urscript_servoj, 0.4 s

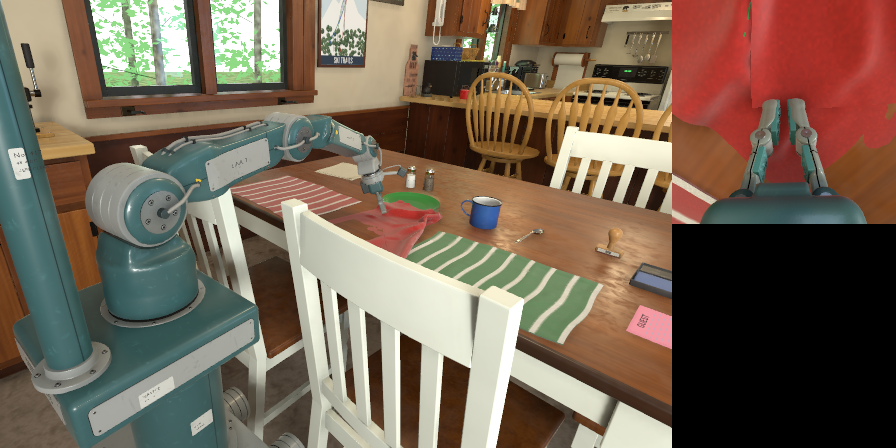R joints 84 75 34 -21 61 69, 40 -750 790, -29 -21 -93, -59 81 0, 6. Base. Camera -585 248 1232, 58 -71 -39, -77 -64 3
servoj([1.4611, 1.3150, 0.6015, -0.3651, 1.0643, 1.2018])
rq_move(233)
set_base([0.000, 0.000, 0.0000])

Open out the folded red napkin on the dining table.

servoj([1.4599, 1.3568, 0.5646, -0.3805, 1.0528, 1.2193])
rq_move(177)
